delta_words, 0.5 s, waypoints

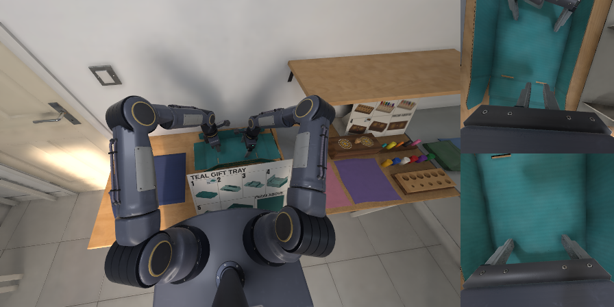R 87 792 532, -20 98 -3, -15 0 99, 100. L -68 710 481, 19 98 -3, 28 -8 -96, 24. Base. Head -8 58. Camera 809, 0 85 53, 100 0 0

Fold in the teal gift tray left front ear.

R left 1 down 5 tipaway 0 close 1 L left 36 down 4 near 95 tipnear 6 ccw 10 tipleft 4 close 17 B500500500 E499500
